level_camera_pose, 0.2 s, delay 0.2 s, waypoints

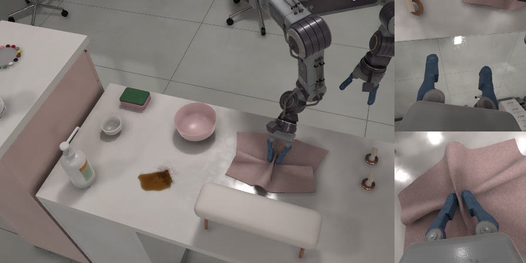R 142 1020 667, -34 67 -66, -89 0 45, 6. L 384 880 788, -18 98 -2, -78 -13 62, 72. Base. Camera 1804, -7 79 61, 100 9 0
R535755417466567434411500545006 L596720447482598498422487562072 B500500500

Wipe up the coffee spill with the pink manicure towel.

R530733417466566433411500545005 B500500501
